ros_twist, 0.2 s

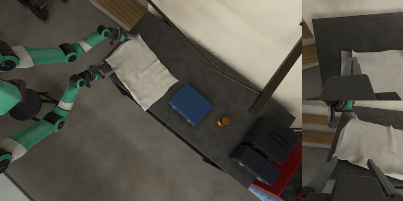R 329 292 72, 52 56 -65, 73 -68 0, 80. L 513 504 36, 70 20 -69, 47 -85 23, 2. Base. Camera 587 -144 1139, 0 19 -98, 100 -6 -1

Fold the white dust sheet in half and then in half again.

right_twist: {linear: {x: 0.000, y: 0.000, z: 0.000}, angular: {x: 0.00, y: 0.00, z: 0.00}}
right_gripper: {position: 0.080}
left_twist: {linear: {x: 0.003, y: 0.026, z: -0.027}, angular: {x: 0.01, y: 0.01, z: 0.06}}
left_gripper: {position: 0.000}
cmd_vel: {linear: {x: 0.000, y: 0.000}, angular: {z: 0.00}}
